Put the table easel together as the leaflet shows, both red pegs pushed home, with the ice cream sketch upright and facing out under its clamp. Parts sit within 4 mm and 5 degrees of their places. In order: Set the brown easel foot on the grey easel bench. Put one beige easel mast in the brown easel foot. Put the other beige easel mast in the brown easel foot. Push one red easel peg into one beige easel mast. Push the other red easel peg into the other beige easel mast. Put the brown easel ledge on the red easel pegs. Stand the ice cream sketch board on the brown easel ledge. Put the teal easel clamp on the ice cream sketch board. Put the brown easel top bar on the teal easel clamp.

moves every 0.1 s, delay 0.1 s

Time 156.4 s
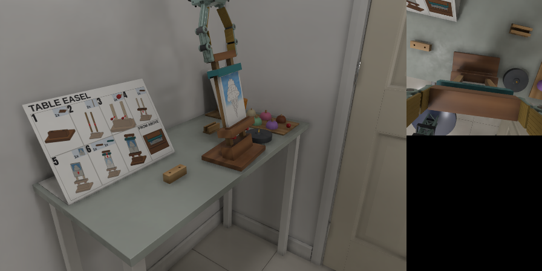C523 R515533497518598488557500582139e560411414

R500503500
R500502499
R500503499
hold
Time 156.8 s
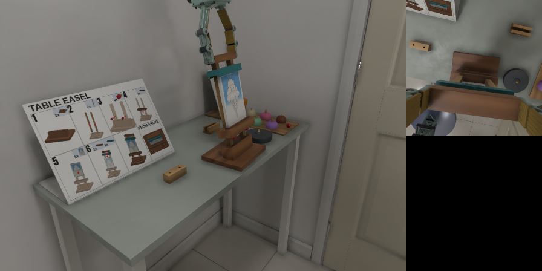C523 R515534497518598488557500582139e560411414

hold
R501504500
R501505500
R501506500
R501507499
R501508499
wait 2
R501506499
R501504499
R500503500
R500502500500500500527
R500501500
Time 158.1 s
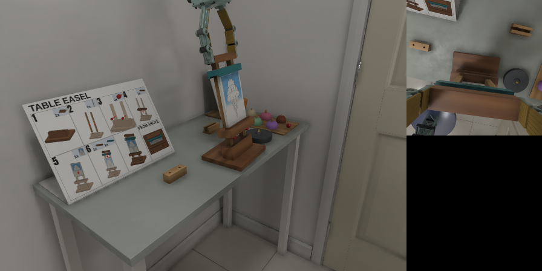C523 R515534497518598488557500582139e560411414

hold
hold
hold
hold
